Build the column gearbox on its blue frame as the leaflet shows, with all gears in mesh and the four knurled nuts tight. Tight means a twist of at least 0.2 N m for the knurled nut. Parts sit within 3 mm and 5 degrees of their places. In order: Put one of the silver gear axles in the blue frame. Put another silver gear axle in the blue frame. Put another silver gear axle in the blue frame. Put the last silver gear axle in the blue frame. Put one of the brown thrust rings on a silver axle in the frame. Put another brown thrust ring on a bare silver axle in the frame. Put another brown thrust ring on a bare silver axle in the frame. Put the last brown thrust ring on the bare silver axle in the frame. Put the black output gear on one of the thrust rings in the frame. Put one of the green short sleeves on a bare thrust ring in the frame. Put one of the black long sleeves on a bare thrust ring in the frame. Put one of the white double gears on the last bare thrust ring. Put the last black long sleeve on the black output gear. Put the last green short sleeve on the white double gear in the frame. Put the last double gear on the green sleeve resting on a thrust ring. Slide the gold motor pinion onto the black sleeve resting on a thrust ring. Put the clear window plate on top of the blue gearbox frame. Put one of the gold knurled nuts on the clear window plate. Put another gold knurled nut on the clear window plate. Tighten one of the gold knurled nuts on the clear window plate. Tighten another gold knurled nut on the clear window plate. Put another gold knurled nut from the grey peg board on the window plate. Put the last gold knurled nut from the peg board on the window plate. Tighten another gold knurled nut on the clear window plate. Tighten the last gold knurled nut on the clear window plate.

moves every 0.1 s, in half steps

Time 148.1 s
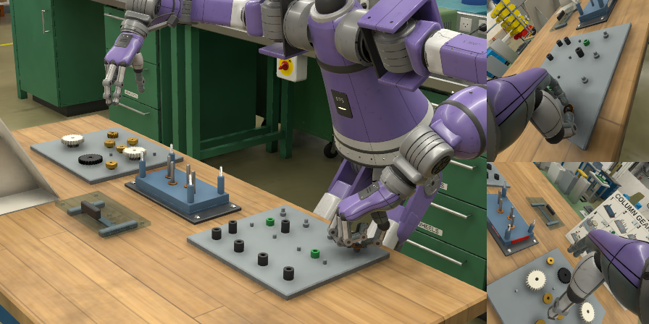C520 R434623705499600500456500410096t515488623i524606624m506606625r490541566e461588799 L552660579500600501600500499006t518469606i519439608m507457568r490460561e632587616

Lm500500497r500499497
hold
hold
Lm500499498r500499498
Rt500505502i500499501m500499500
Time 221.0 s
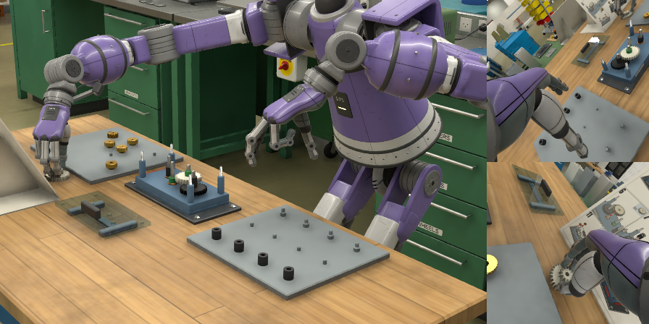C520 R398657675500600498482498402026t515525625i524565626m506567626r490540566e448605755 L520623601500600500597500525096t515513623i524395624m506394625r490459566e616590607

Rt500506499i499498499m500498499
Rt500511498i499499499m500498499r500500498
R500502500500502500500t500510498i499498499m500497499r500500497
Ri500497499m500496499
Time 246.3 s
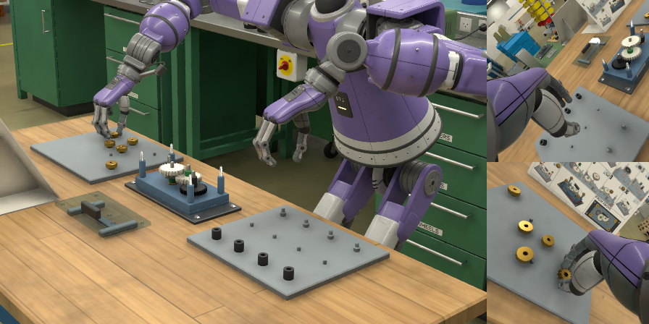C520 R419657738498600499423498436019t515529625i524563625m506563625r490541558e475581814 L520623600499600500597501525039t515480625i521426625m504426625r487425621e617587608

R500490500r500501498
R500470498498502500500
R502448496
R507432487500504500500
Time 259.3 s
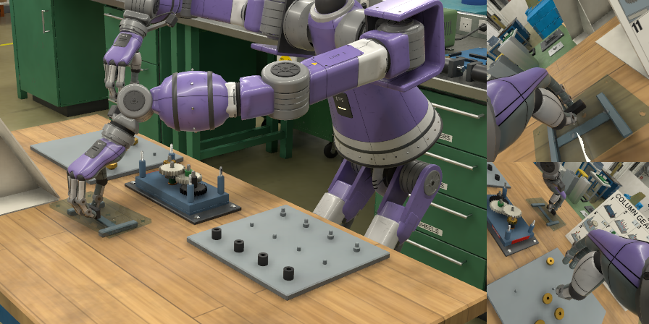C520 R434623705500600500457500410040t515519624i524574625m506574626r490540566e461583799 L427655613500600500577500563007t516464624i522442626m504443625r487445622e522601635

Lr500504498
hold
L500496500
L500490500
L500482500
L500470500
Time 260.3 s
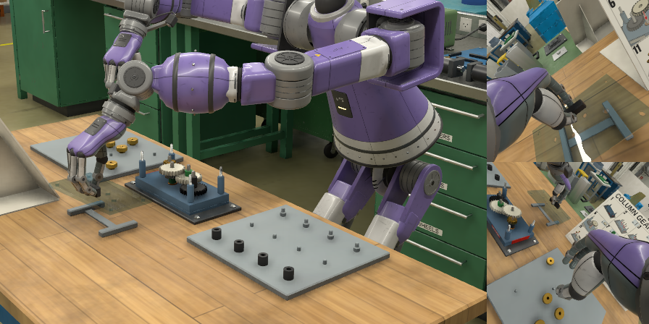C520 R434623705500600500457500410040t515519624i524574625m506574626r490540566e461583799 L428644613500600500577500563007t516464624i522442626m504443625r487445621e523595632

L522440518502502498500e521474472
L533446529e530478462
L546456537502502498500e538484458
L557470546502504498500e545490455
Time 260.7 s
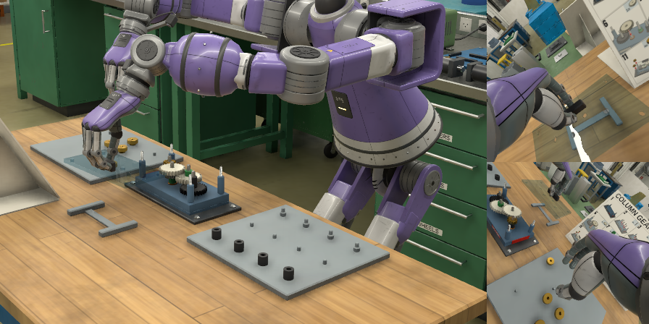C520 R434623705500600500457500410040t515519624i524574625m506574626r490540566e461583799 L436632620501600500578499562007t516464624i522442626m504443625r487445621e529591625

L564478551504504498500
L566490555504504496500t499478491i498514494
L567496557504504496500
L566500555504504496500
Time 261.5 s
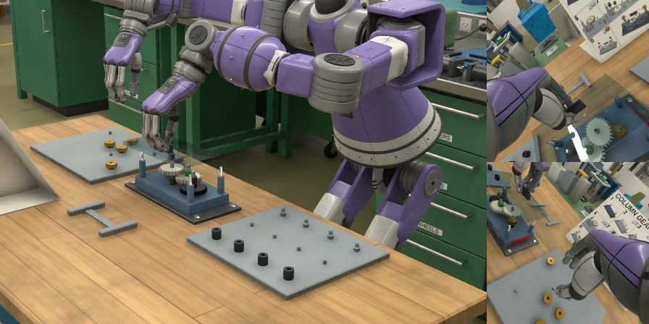C520 R434623705500600500457500410040t515519624i524574625m506574626r490540566e461583799 L461631641503600502582497557007t516464624i521442625m504443625r487445621e543592613

L524510519
L513510511502500498500
L505508506
L500504502502500498500
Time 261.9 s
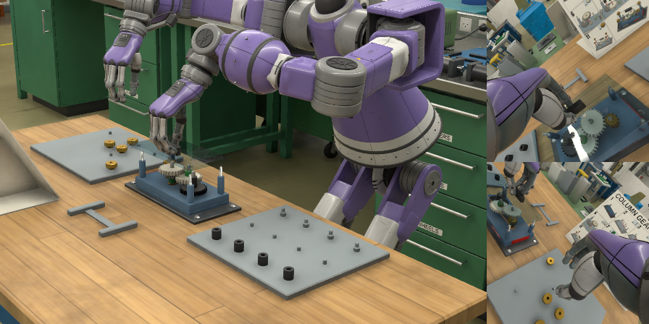C520 R434623705500600500457500410040t515519624i524574625m506574626r490540566e461583799 L464633643504600503582495557007t516464624i521442625m504443625r487445621e544593612

hold
hold
L500500500500502500500
L502504500502506500500
L504508500504508498500
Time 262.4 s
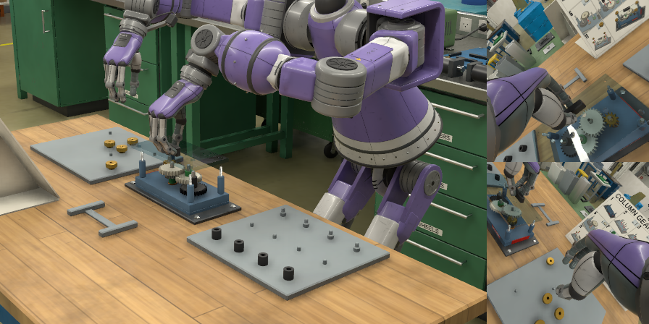C520 R434623705500600500457500410040t515519624i524574625m506574626r490540566e461583799 L464634643504600504583494556007t516464624i521442625m504443625r487445621e545594612

L502508500504508498500t498478491
L500508500
L500510500
L502510500
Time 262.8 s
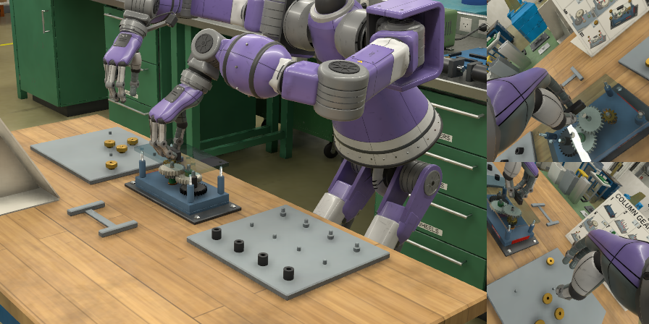C520 R434623705500600500457500410040t515519624i524574625m506574626r490540566e461583799 L464636643505600505585493553007t515464624i521442625m504443625r487445621e546595612

L502510500
L500508500
L500510500
L500510500
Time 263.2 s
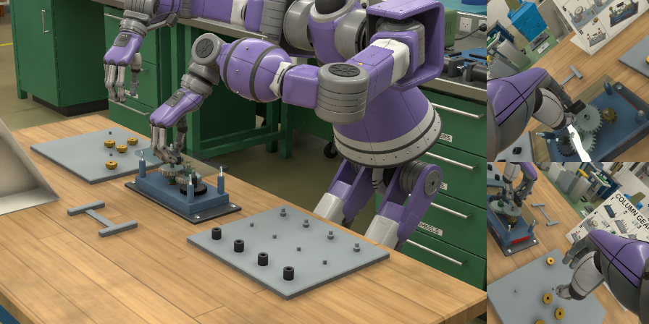C520 R434623705500600500457500410040t515519624i524574625m506574626r490540566e461583799 L465638643505600505585493553007t515464624i521442625m504443625r487445621e546596612

L500510500
L500510500
L500510500
L500508500
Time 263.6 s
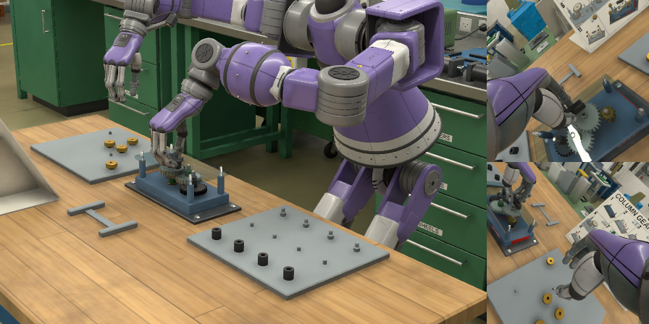C520 R434623705500600500457500410040t515519624i524574625m506574626r490540566e461583799 L465640643505600505585493553007t515464624i521442625m504443625r487445621e546597612

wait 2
L500498500t498482493i500511496m501503499
Lt499493498i500504499m500501500r500501499
Lt500501500i500499500m500499500r500499500
L500496500t500501500
L500484500t500501500i500498500m500498500r500498500
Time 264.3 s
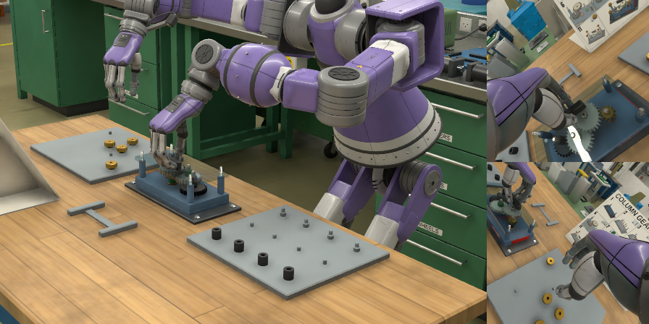C520 R434623705500600500457500410040t515519624i524574625m506574626r490540566e461583799 L465640643505600505585493553011t516466625i521440626m504442625r487444621e546598612

L500472500t500502500i500498500m500497500r500497500
L500468502t500505500i500495500m500495500r500493500e500480498
L500472502t500511499i500490500m500489500r500487500e500480498
L500482500t500513500i500487500m500487501r501488500
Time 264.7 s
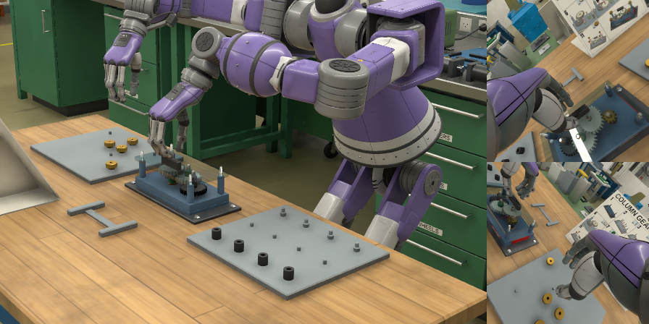C520 R434623705500600500457500410040t515519624i524574625m506574626r490540566e461583799 L465634643505600505585493553025t515473624i521433626m504434625r487435621e546594612

Li500491500r500488500
Lm500495500r500493500
hold
hold
Lt500502500i500497500m500499500
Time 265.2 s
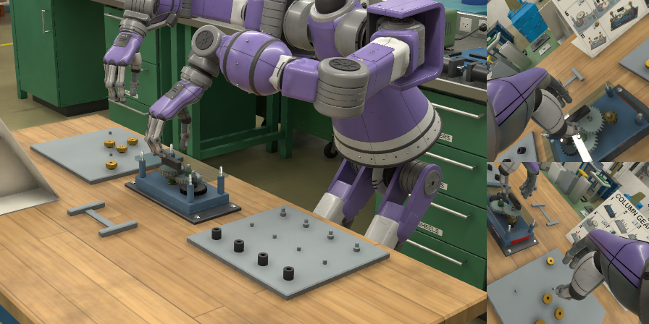C520 R434623705500600500457500410040t515519624i524574625m506574626r490540566e461583799 L465634643505600505585493553040t515481625i521426626m504426625r487426621e546593612

Lt500509501i501488502m501493501r501508497
Lt500520501i502479502m501482502r501523484
Lt500527499i502477500m502473501r502532464
Lt500523497i502480497m502474499r502526452
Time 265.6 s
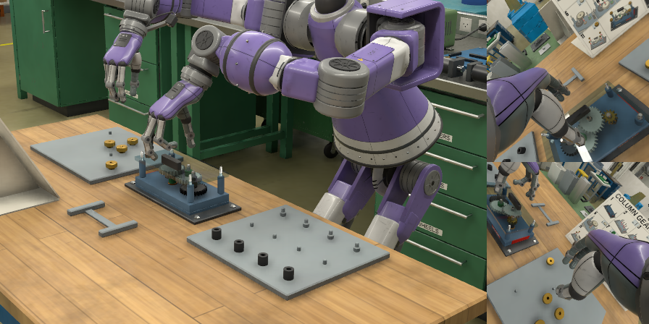C520 R434623705500600500457500410040t515519624i524574625m506574626r490540566e461583799 L465634643505600505585493553085t515504625i523403627m505405627r489454596e546593612

Lr502511465
Lr501503483
Lr500500494
Lr500500496
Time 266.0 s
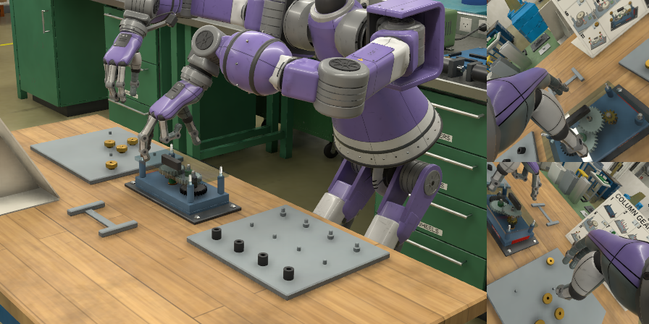C520 R434623705500600500457500410040t515519624i524574625m506574626r490540566e461583799 L465634643505600505585493553096t515512623i524396625m506394625r490460569e546593612

hold
hold
Lr500500499
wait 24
R499508490 L500488500t500491502i500503501m500503500
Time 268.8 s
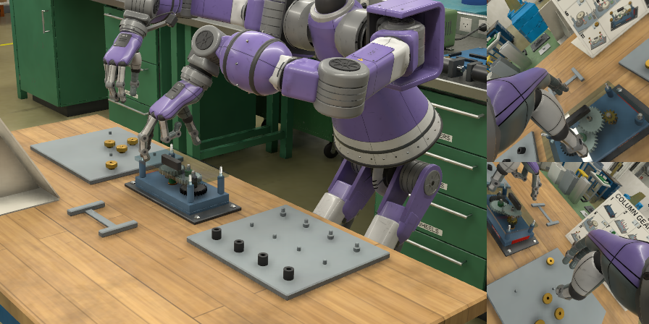C520 R434623705500600500457500410040t515519624i524574625m506574626r490540566e461583799 L465634643505600505585493553096t515512623i524396625m506394625r490460566e546593612

R493518477e486494481 L502474498t500486502i500509501m500509500
R487532455e474492463 L509456493t500484501i500511500m500512500
R481544436 L520444484498502502500t500488500i500509499m500512500
R480558424 L543448467498506502500t500490500i500508499m500512500
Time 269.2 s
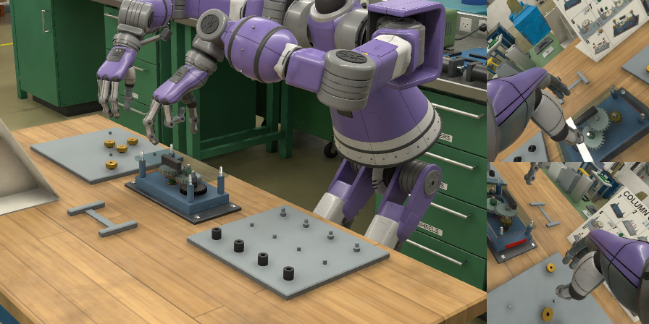C520 R431631694500600500457500410040t515519624i524574625m506574626r490540566e456582791 L468624641504600504585494552072t515495625i523408625m506407625r490460566e547590610

R479566422 L563454451498508500500t500488500i500511500m500512500
R483576435498500502500 L578470439500510500500t500485500i500513500m500512500
R489576457 L582484437500512502500i500512500m500512500e607498466
R496560480e491516477 L584494437498514502500t500497500i500510500m500511500e616500473
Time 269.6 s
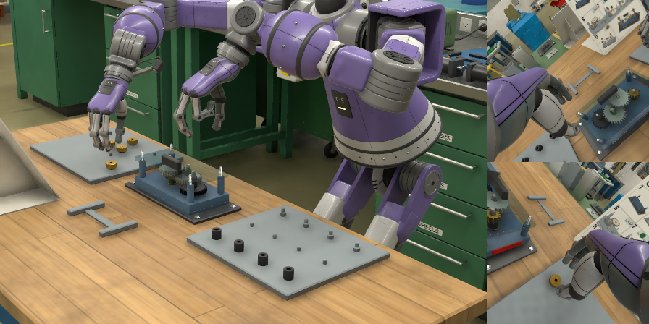C520 R428645683500600500457500410040t515519624i524574625m506574626r490540566e450587778 L482618629503600504589495546046t515481625i523421625m506420625r490460566e566588603

R499540492 L586498436496516502500t500498500i500505500m500505500e617504483
R500516498 L584500437498518502500t500501500i501500500m500501500e618504493
R500508500 L585502434498518502500t500493499i500502500m500502499r500500499
L586502436498516502500t500499500i500501500m500502500r500499500
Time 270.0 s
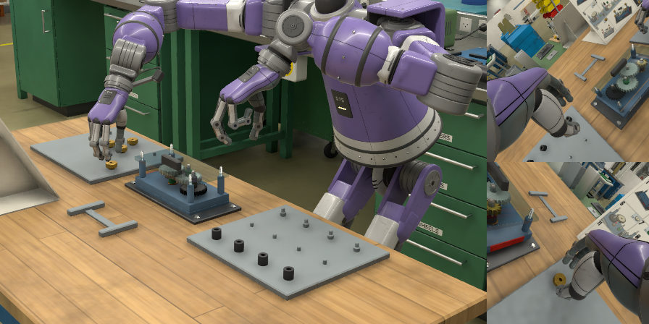C520 R427650682500600500457499410040t515519624i524574625m506574626r490540566e450588777 L502618614501600501594499533037t515478624i524426625m506426625r490460566e592588601

L584506437498514502500t500494499i499504499m500504499
L576512441498512502500t500502500i500501500m500501500r500500501
L565516449500508502500
L544520465500506500500
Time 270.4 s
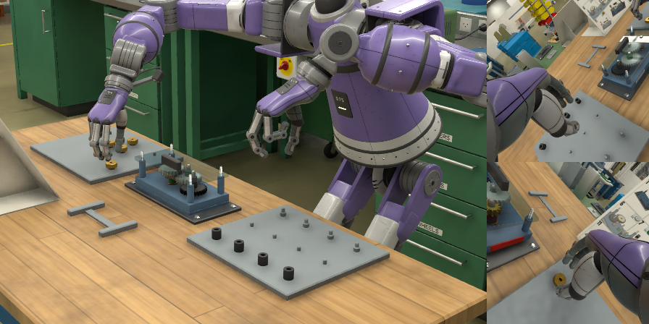C520 R427650682500600499457499410040t515519624i524574625m506574626r490540566e450588777 L518621602499600500597501526036t515478624i524428625m506428625r490460567e613589606

L522520483
L507514493
hold
L500500500
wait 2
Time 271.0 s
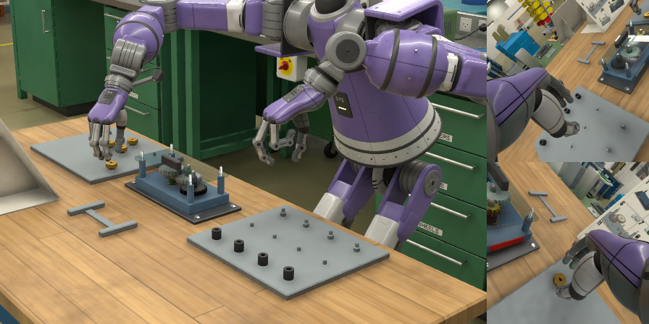C520 R427650682500600499457499410040t515519624i524574625m506574626r490540566e450588777 L519623601500600500597500525036t515479624i524428625m506428625r490460567e617589607

R500506500
R498512502500502500500
R498524502
R498530502t500503500i500497500m500497500
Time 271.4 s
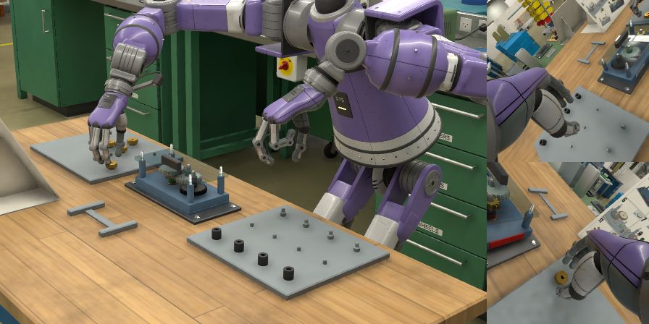C520 R427654682500600500456499410040t515519624i524574625m506574626r490540566e450589777 L519623601500600500597500525036t515479624i524428625m506428625r490460567e616589607

R500526500t500505500i500495500m500495500
R500516500m500495500
R500510502t500504500i500495500m500494500
Rt500504500i500495500m500495500
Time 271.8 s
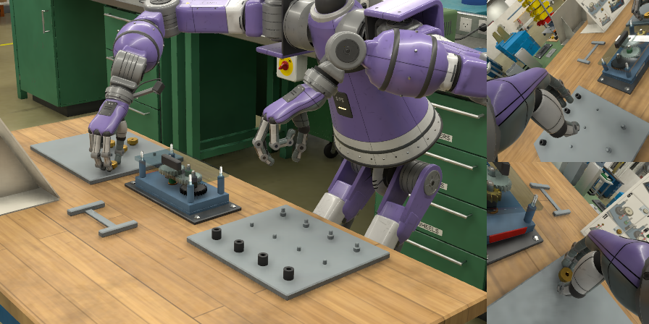C520 R427657682500600500456499410029t515524624i524568625m506567626r490540566e450590776 L519623601500600500597500525036t515479624i524428625m506428625r490460567e616589607

R500500500t500504500i500495500m500494500
Rt500504500i500495500m500494500
Rt500505500i500495500m500494500
Rt501500500i500495500m500500499
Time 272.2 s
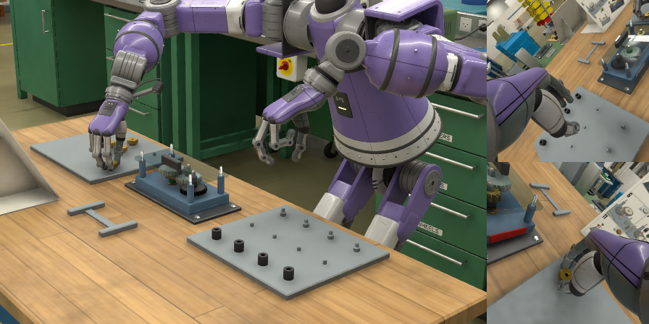C520 R427657682500600499456499410021t515527625i524562625m506562626r490540566e450590776 L519623601500600500597500525036t515479624i524428625m506428625r490460567e616589607

Ri499495500
Rt500505498i499499499m500496498
R500500500498498498500t501512497i499497498m500493498r500500498
Ri499498499r500500497
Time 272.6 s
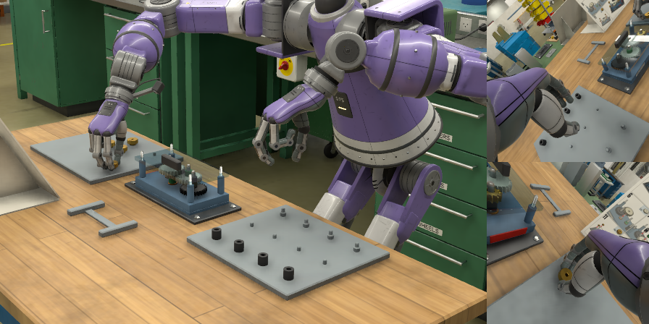C520 R427657682500600499457499410019t515527624i524561625m506562625r490540565e450590776 L519623601500600500597500525036t515479624i524428625m506428625r490460567e616589607

R500500500500500500500t501512498i499496499
Rm499494498r500500497
R500500500i499495499m499493498r500500497
Rt500512497
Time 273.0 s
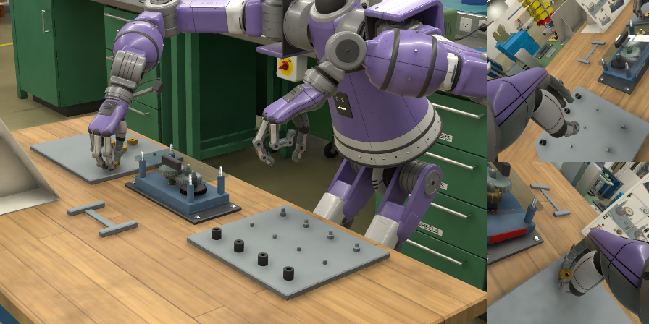C520 R427657682500600499457499410019t515528625i524562626m506562626r490540561e450590776 L519623601500600500597500525036t515479624i524428625m506428625r490460567e616589607

Rr500501497
R500500500
R500490500
R500476500r500501497
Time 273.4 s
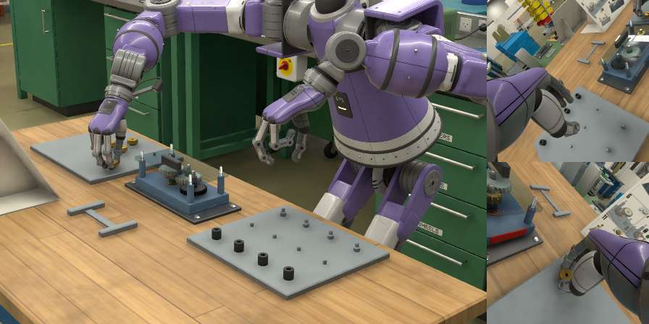C520 R427656682500600499457499410019t515528625i523562626m506562626r490541559e450590777 L519623601500600500597500525036t515479624i524428625m506428625r490460567e616589607

R502452498
R505430493500498500500
R516414480500496500500e497466490
R530410464500494500500e495460476 Le504496500
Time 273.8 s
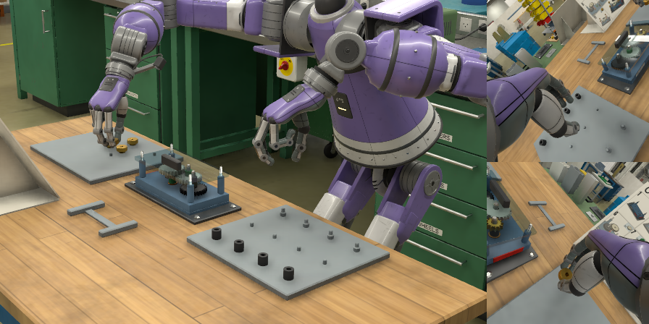C520 R430640679500600499458499409019t515528625i523562626m506562626r490542556e450585777 L519623601500600500597500525036t515479624i524428625m506428625r490460567e616589607

R546420445500490500500t500512497i499495498m500492497r500501500e491462457
R557436429500488500500
R566468422502486500500
R571480414500484500500
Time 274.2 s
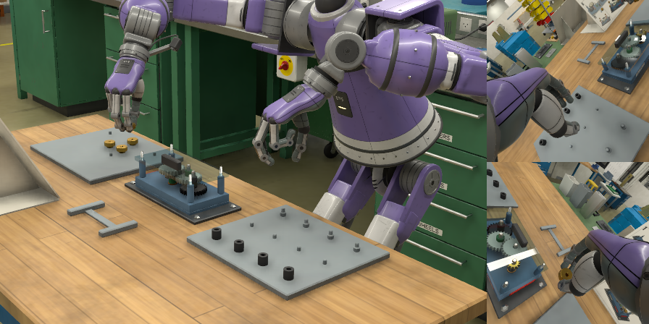C520 R442628664500600499467499406018t515528625i523561625m506562626r490543556e448579765 L519623601500600500597500525036t515479624i524428625m506428625r490460567e617588607

R575492411500484500500e495490414
R575498409500484500500e500490409
R573500412500482500500e506492409
R573500412500484500500e512496408
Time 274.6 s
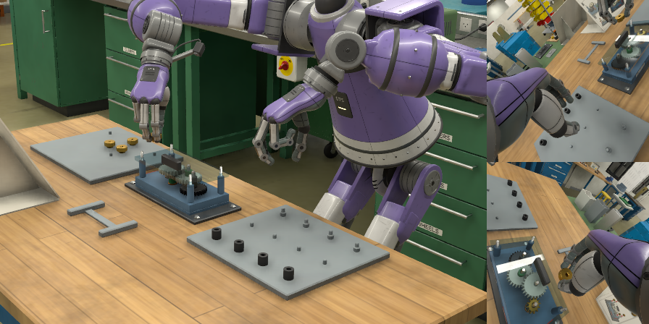C520 R458628645500600500479500402018t515528625i523561625m506562626r490543556e448577745 L519623601500600500597500525036t515479624i524428625m506428625r490460567e617588607

R571504414498486500500t500514496i500495498m500491496e518500407
R571508414498488500500t500515496i500494498e524504407
R560510427498490500500m500490496e526504421
R552516440498492500500t501515496e525508433
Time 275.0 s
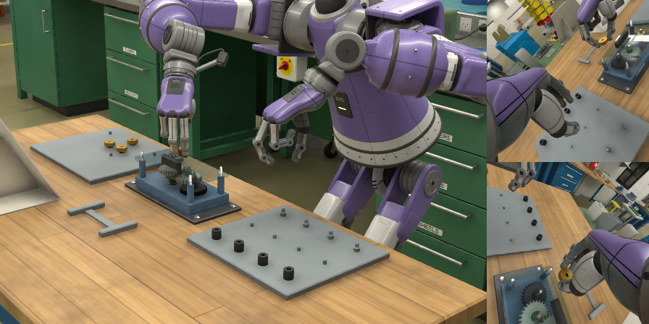C520 R472630628500600499488499401018t514528625i524561625m506561626r490543556e452577726 L519623601500600500597500525036t515479624i524428625m506428625r490460567e616588607

R532518462498494500500
R516520480
R503512494
hold
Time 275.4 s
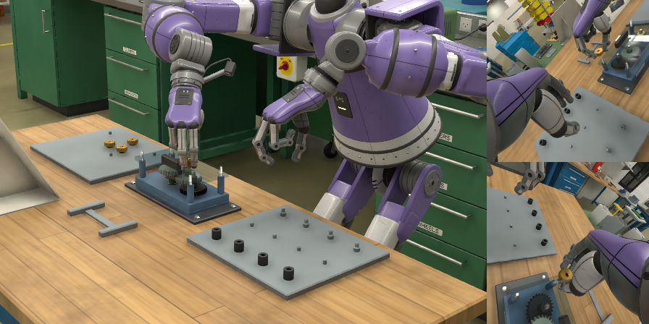C520 R475633624500600499490499401018t514528625i524561625m506561626r490543556e455579720 L519623601500600500597500525036t515479624i524428625m506428625r490460567e617588607

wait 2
R500502500
R500506500
R500510500
R502510500
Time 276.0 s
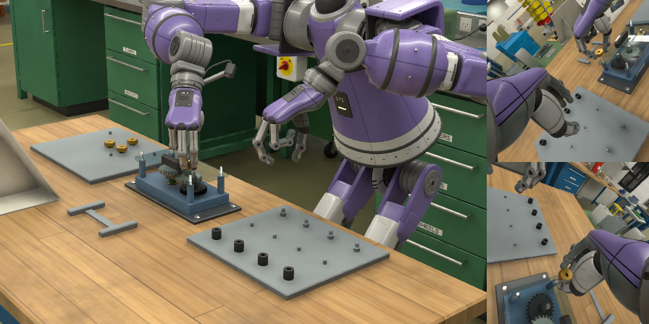C520 R475634624500600499490499401018t514528625i524561625m506561626r490543556e454580720 L519623601500600500597500525036t515479624i524428625m506428625r490460567e617588607

R502508500
R500508500
R500510500
R500510500t502515496i498495499m499489495
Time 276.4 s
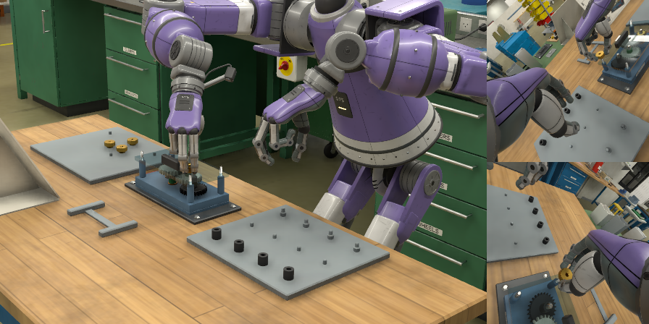C520 R476636624500600499490499401018t514528625i524561625m506561626r490543556e454581720 L519623601500600500597500525036t515479624i524428625m506428625r490460567e617588607

R500508500
R500508500
R500508502
R500508502
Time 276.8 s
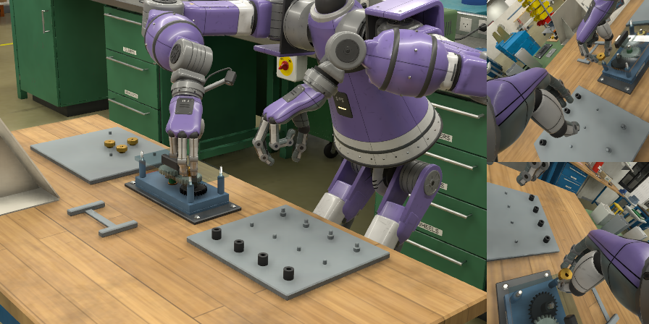C520 R476638624500600499490499401018t515528625i523561625m505561625r490543556e454582720 L519623601500600500597500525036t515479624i524428625m506428625r490460567e617588607

R500508500
R500508500
hold
hold
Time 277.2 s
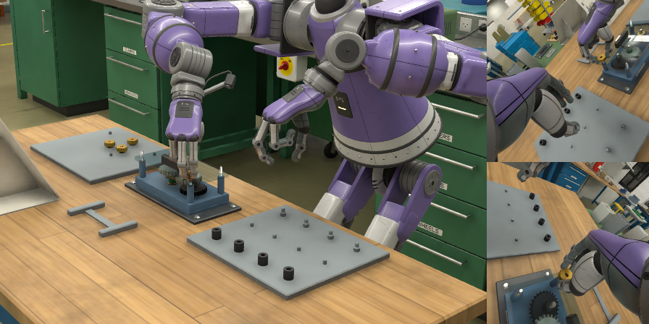C520 R475640624500600499490499401018t515528625i523562625m505561625r490543556e454583720 L519623601500600500597500525036t515479624i524428625m506428625r490460567e617588607

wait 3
Rt500507498i500497499m500495498
Rt500501500i500500501m500499500
Rt500499500i500501500m500501500
R502496500t500498500i500502500m500501500
Ri500502499m500502499
Rt500497500i500503500m500502500
